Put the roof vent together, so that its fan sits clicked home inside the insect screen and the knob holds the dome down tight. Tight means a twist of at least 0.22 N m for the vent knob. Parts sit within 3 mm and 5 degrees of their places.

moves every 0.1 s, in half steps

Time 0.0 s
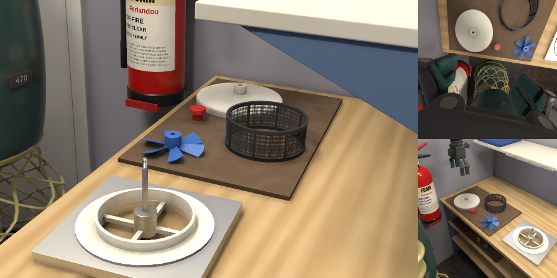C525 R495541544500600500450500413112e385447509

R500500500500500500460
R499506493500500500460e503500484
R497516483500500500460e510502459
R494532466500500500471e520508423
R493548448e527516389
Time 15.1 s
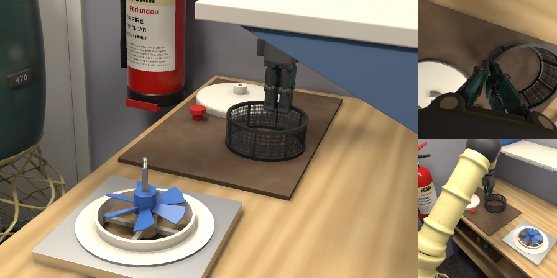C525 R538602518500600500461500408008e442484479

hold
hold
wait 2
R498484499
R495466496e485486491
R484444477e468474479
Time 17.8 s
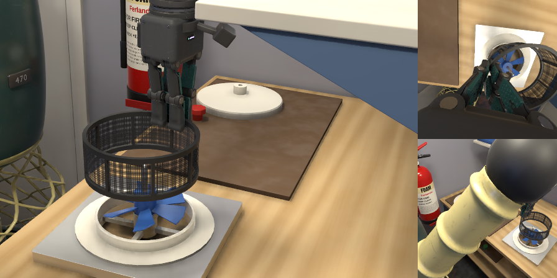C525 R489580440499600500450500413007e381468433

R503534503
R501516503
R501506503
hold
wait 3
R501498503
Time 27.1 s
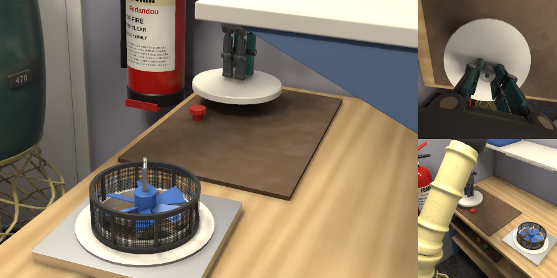C525 R518593545501600500450500413027e433474485

R468474403e451476429
R467478401e451480431
R467478401e449484430
R467478399e446486431
R470478398e447490434
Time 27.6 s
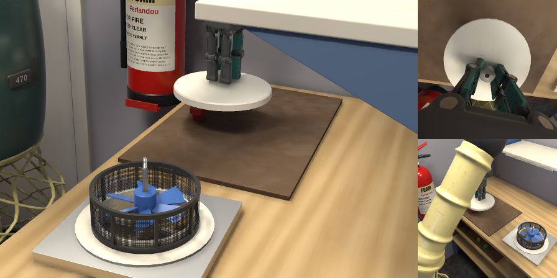C525 R510587518501600500450501414027e419469465

R471480401e446494435
R471480401e445496437
R471480401e445496439
R470478402e444498441
R468476403e441500442
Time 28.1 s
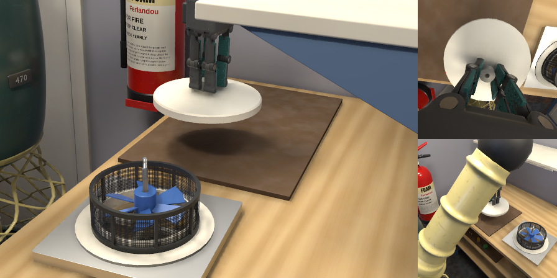C525 R501581490500600501450501413027e403468447

R467478401e439502445
R468478402e438506447
R468480402e441510451
R468482402e443510452
R469480404e442510453
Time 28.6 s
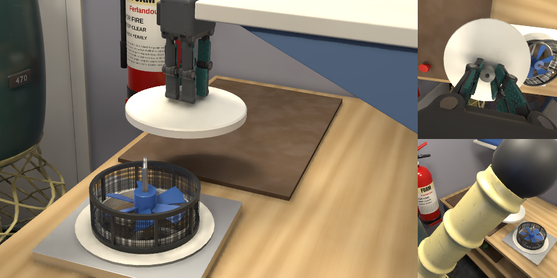C525 R493576463500600501450501413027e386470432

R469476404e442512458
R468476402e442516460
R469478400e445518461
R473482401e451518464
R474490409e460518468
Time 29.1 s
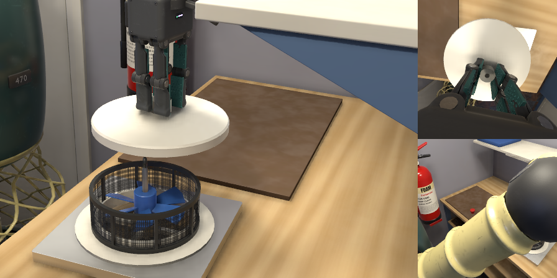C525 R484570436500600501450501413027e371475420

R481512432e475518473
R487534457
R495536482
R499526497
R499512502
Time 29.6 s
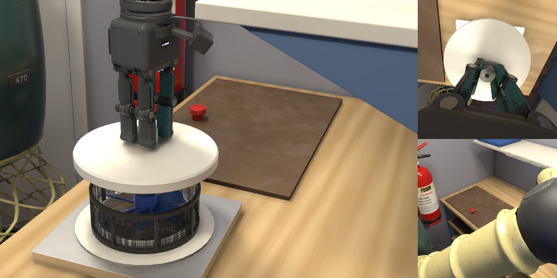C525 R481577426500600500450500413027e368479415

R499504502
hold
hold
hold
R499500502
R497502501
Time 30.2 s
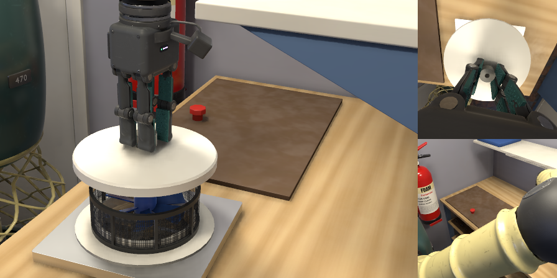C525 R481578426500600500450500414027e368479415

R497506501
R499508502
R499510502
R499510502
R499510502
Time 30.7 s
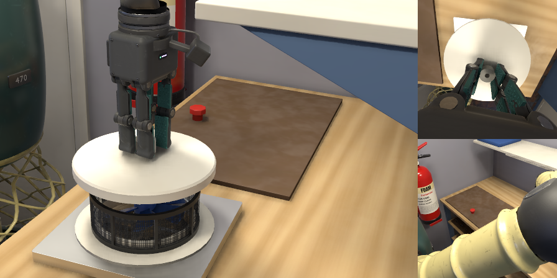C525 R480581426500600500450500414027e369479415

R500510500
R500510500
R499508502
R499508502e502508492
R500510500e502508492
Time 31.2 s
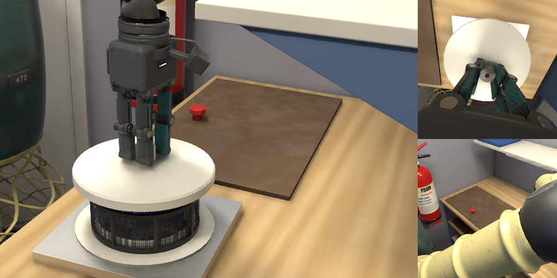C525 R480584426500600500450500414027e370480414

R500512500
R501510503
R499508502
R499510502
R499510502
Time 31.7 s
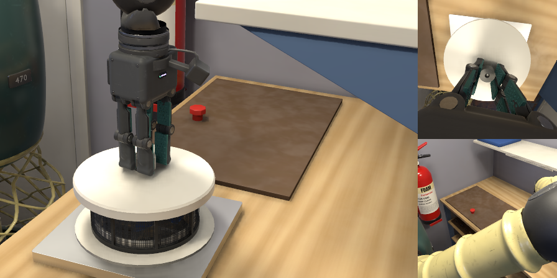C525 R480587426500600500450500414027e371481413

R499510502
R499510502
R499510502
R499510502
R499510502
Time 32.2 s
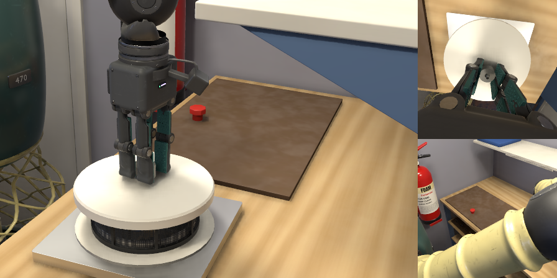C525 R480590426500600500450500414027e372481413

R499508502
hold
hold
R500498500
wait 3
R501500503500500500515
hold
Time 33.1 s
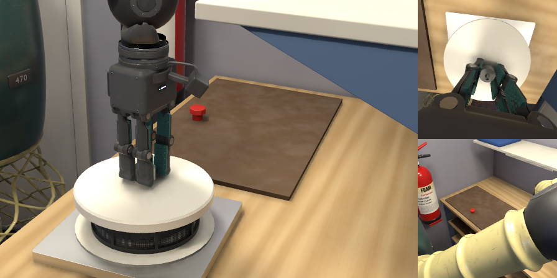C525 R480591426500600500450500414029e372482413

hold
R500498500
R500496500500500500510
R500484500
R502470505
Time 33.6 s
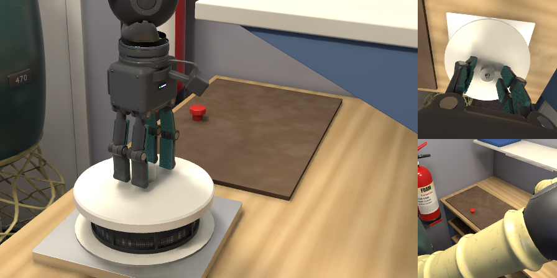C525 R480590426500600500450500414052e372481413

R505454527500496500500
R510450551500490500512e501482518
R515468577500478500500e516486518
R517492596500466500500e534492518
R520508604500454500500e543500516
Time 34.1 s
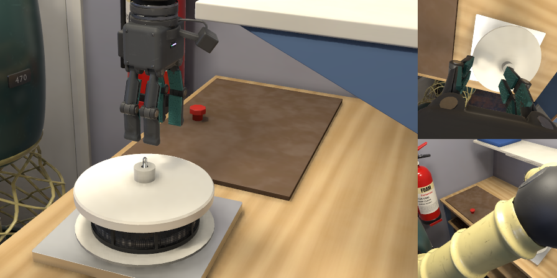C525 R483581442500600500464500407064e374477418

R520512604502446501500e548504511
R520514604502442501500e553508509
R520516604500442500500e555510510
R516518604500444500500
R512516607503442499500
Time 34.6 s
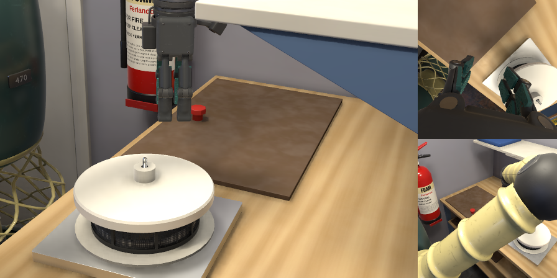C525 R488585470500600499517499401064e389478423

R516514604503442499500e560514517
R518514603502442501500e566518520
R520516604502444501500e569518523
R519516606503444499500e571520528
R520516604503442499500e572520531
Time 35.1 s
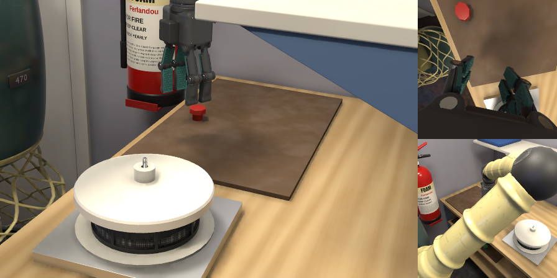C525 R492588496499600500561500421064e407482430

R520516604501444498500e574524536
R522518605501450498500
R520520600502458501500
R515530582502470501500
R510540560503482499500e549522532
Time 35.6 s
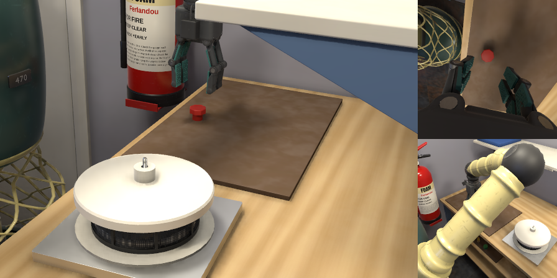C525 R497595526499600500591501459064e427487443

R504536530e531518514
R500528509e515512505
R500516500e506506501
Re503504499
R500500500
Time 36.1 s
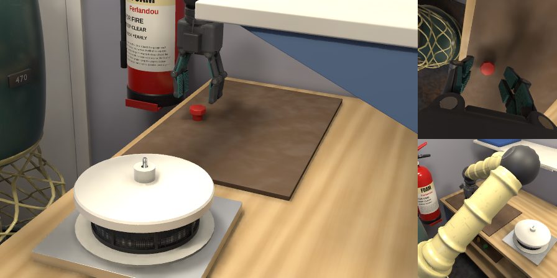C525 R498601530500600501592501461064e431490445

hold
hold
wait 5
R501512498498500499500
R499524497
R498532499
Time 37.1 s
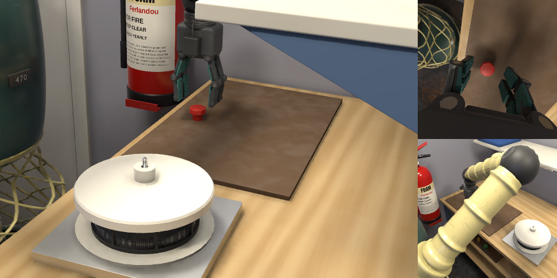C525 R498604529500600500592500461064e432490446

R499532497500502500488
R500526500e512514499
R499518502
hold
R500502500
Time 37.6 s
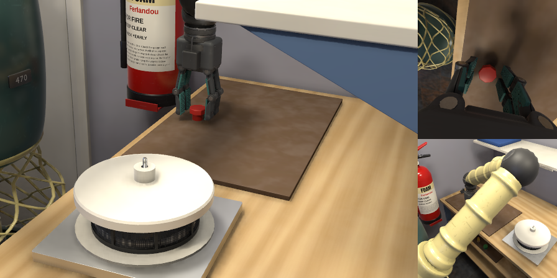C525 R498610529500600500592500461052e435493446

R500500500500500500460
R500500500500500500460
R500498500500500500460
hold
hold
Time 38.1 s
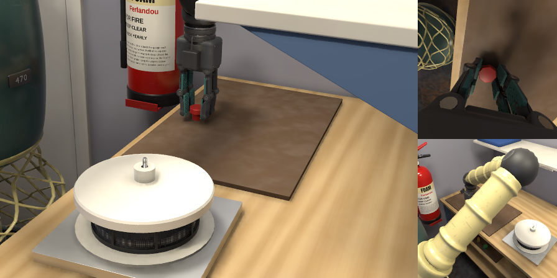C525 R498610529500600500592500461033e434493446

hold
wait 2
R498484499
R498468490500498500500
R494454462500492500500
R488452431500484500500e446498435
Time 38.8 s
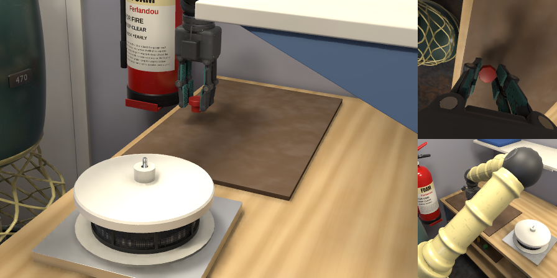C525 R497602523500600500594500465033e430491442

R486458407500472500500e438514414
R484466398499458502500e436524409
R484468398499448502500e436530411
R483468399499442502500e435534417
R483468399499438502500e432536422
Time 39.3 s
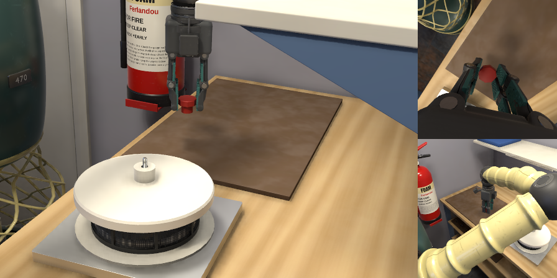C525 R492592496500600501600500509033e412497418

R483468399497438501500e432536429
R485464398498438499500e432536433
R485462400500440500500e431536439
R481466399499440502500e433536445
R479468398497438501500e433538449
